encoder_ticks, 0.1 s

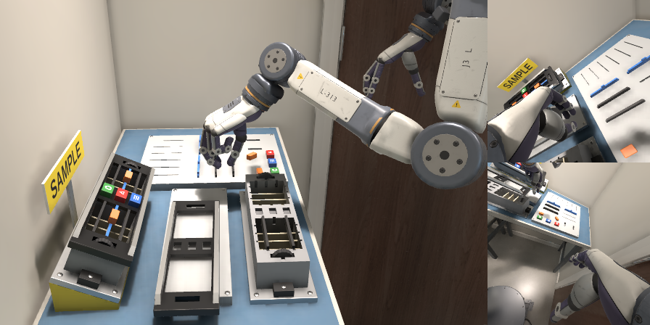R joints 15 12 -49 126 22 -94 21, 332 44 138, -20 2 -98, 71 69 -13, 96, tips 15 -12 123, 21 106 124, 4 106 125, -13 107 122, -28 104 102. L joints -17 18 25 118 -3 -81 45, 364 500 68, 2 1 -100, -50 -87 -2, 10, tips 15 -34 124, 24 -59 126, 7 -60 125, -10 -40 66, -21 -39 59. Torso joints 830. Base. Camera -352 943 470, 74 -51 -44, -56 -83 1
2222,2184,1486,3482,2299,975,2283,96,15,-12,123,21,106,124,4,106,125,-13,107,122,-28,104,102,1860,2249,2334,3390,2013,1130,2559,10,15,-34,124,24,-59,126,7,-60,125,-10,-40,66,-21,-39,59,830,0,0,2048

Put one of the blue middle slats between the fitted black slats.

2222,2184,1486,3482,2300,975,2283,96,15,-12,123,21,106,124,4,106,125,-13,107,122,-28,104,102,1970,2252,2264,3316,1969,1102,2569,11,15,-34,124,24,-60,125,7,-60,125,-10,-40,66,-22,-40,59,830,0,0,2048
